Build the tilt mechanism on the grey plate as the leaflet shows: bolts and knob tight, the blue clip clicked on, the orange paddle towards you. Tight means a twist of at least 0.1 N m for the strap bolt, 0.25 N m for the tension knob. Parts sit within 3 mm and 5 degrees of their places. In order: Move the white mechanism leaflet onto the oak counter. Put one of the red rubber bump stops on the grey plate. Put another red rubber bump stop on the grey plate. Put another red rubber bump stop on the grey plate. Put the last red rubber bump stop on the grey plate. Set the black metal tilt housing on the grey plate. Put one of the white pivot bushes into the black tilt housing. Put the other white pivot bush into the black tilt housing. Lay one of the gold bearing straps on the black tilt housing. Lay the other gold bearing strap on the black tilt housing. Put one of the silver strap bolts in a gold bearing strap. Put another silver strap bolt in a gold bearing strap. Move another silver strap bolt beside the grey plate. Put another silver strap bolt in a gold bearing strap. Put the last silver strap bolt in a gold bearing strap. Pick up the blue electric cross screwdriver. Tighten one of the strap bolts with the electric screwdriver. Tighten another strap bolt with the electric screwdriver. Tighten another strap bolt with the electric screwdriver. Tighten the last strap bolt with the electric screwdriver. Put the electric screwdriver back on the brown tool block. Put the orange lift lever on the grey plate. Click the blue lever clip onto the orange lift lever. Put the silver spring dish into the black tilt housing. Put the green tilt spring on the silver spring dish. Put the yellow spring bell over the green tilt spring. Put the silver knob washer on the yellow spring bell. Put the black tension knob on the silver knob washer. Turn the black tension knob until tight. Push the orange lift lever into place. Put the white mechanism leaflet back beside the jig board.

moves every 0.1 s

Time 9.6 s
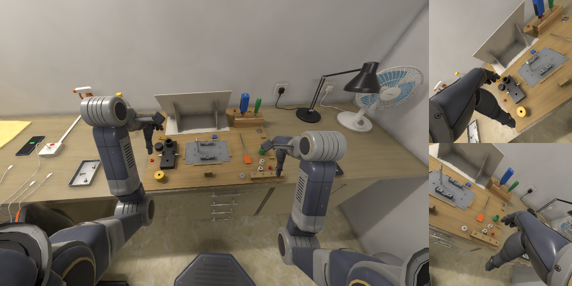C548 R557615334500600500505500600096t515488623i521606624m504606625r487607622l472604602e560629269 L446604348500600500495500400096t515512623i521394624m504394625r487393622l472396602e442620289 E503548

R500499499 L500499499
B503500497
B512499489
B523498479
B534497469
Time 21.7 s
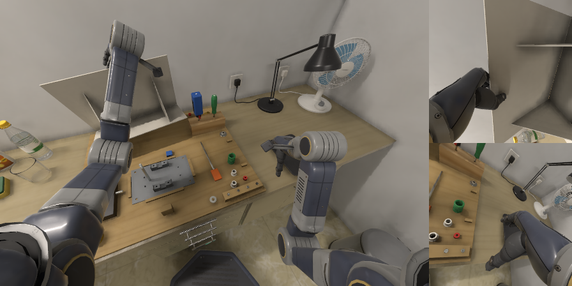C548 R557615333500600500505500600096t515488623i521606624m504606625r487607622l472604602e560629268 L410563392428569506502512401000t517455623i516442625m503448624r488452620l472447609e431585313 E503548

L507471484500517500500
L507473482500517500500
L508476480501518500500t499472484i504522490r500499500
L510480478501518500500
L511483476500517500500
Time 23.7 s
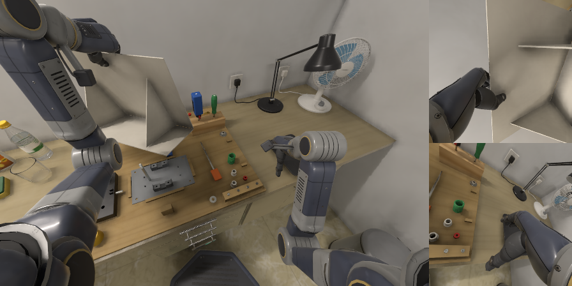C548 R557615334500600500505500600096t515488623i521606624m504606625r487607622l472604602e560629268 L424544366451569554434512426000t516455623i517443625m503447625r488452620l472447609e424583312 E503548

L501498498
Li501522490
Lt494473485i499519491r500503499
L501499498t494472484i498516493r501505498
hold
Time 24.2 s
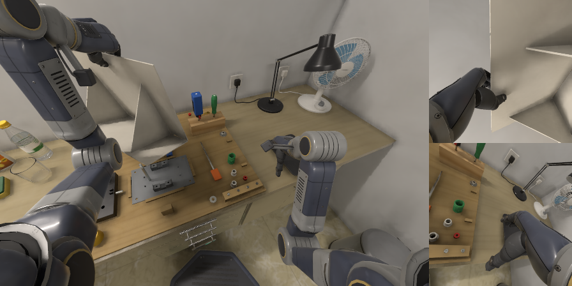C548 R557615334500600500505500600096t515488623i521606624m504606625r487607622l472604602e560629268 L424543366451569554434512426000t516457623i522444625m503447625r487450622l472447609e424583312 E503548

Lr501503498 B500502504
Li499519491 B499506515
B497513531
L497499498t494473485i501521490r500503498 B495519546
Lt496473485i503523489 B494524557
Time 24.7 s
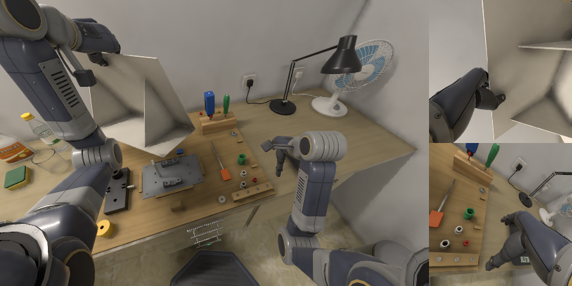C548 R556615333500600500505500600096t515488623i521606624m504606625r487607622l472604602e559629268 L424543366451568554434511426000t515456623i517443625m503447625r488451620l472447609e423583311 E503548

B493527565
Li501521490r500501500 B492529569
Li499517492 B492528568
Lt495471484r501504498 B493526563
Li501519491 B494522554
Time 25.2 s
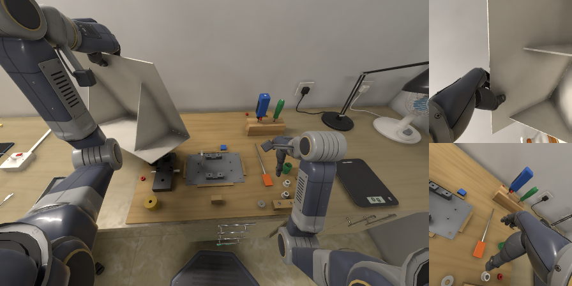C548 R557615333500600500505500600096t515488623i521606624m504606625r487607622l472604602e561629268 L424544366452569554434512426000t515457623i520444625m503447625r487450621l472447609e425583312 E503548

B496517541
Li498516492 B498510525
Lt496470484i495511495m501509495 B499504510
Li496512494
Lt498471485i499517492
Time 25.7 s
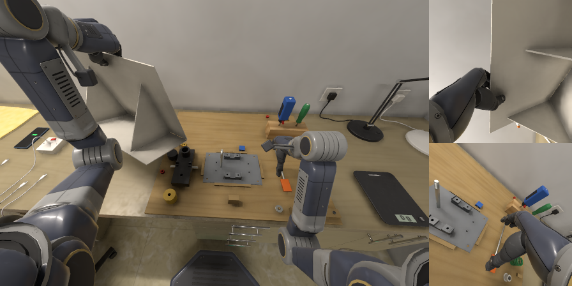C548 R557615334500600500505500600096t515488623i521606624m504606625r487607622l472604602e560629268 L425544366451569554434512426000t513457623i521443625m503447625r487449621l472447609e425583312 E503548

hold
hold
L500496497500502500500
R501500499 L502493495500504500500t499471485i498516493
L503493489500506500500
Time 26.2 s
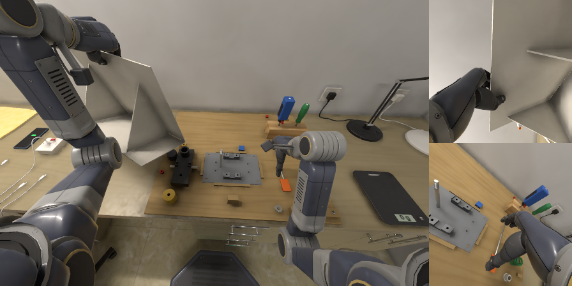C548 R557615334500600500505500600096t515488623i521606624m504606625r487607622l472604602e560629268 L425542365453569555432512428000t513458623i523444625m503447625r487449621l472447609e424582312 E503548

L503496483500508500500e491499497
L503499475500512500500e482501492
L503502469500514500500e471504485
L504506462500516500500t500470484i496514493e462507477
L505512457500518500500e460511470
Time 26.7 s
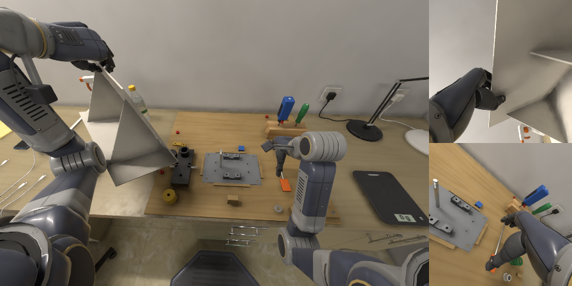C548 R557615334500600500505500600096t515488623i521606624m504606625r487607622l472604602e560629268 L427543352466568565417512445000t513458623i523445624m503447625r487449621l472447609e412583306 E503548

L502517456499519500500i497515493e466518468
L497521460499520499500t501471485i499518492e475523467
L490524467499520499500e480527464
L484527473499519500500e482529460
L481532480499519500500i500519491e486530456
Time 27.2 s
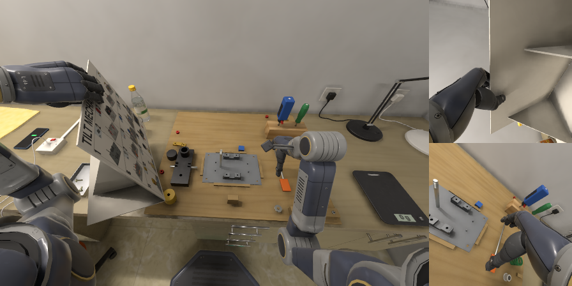C548 R557615334500600500505500600096t515488623i521606624m504606625r487607622l472604602e560629268 L425556333491569572403511477000t513457623i519444625m503447625r488450621l472447609e398595287 E503548

L480535487499519499500e490528455
L480535493500518499500e494523460
L482534496500516500500i498518492e497517468
R501499499 L488529498500513500500e498511476
L494523498500510500500e499507482
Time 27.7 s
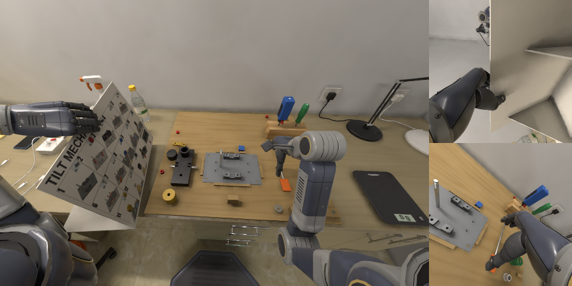C548 R557615334500600500505500600096t515488623i521606624m504606625r487607622l472604602e560629269 L416574330514569571401512508000t514457623i517444624m503447625r488450621l472447609e396607267 E503548

L498517498500507500500t501472485i503520490e499505487
L500511498499504500500e499503492
L501505499e499501496
L501500499500501501500
hold
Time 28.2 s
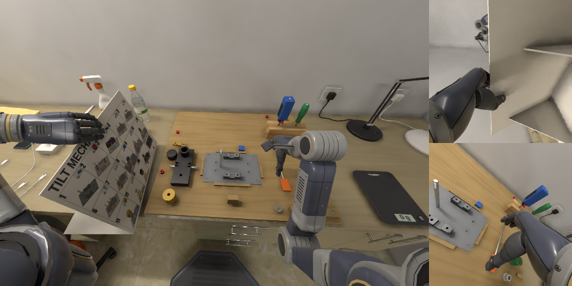C548 R557615334500600500505500600096t515488623i521606624m504606625r487607622l472604602e560629269 L415580330519569570402512515000t514457623i518444624m503447624r488450620l472447609e395608263 E503548

hold
L501501499
L501504499501501500500e500501494
L501507498501502500500e499502491
L499508498501503499500e499502491
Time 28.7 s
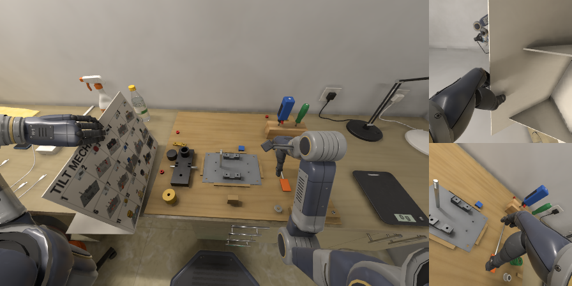C548 R557615334500600500505500600096t515488623i521606624m504606625r487607622l472604602e560629269 L415582330520569570402511517000t514457623i518444624m503447624r488450620l472447609e395609261 E503548

L495509499501503497500e498501490
L490509499501502496500e497499487
L483508499500501493500e495498486
L478507499500500490500e494496487
L478507500500500490500e493494488
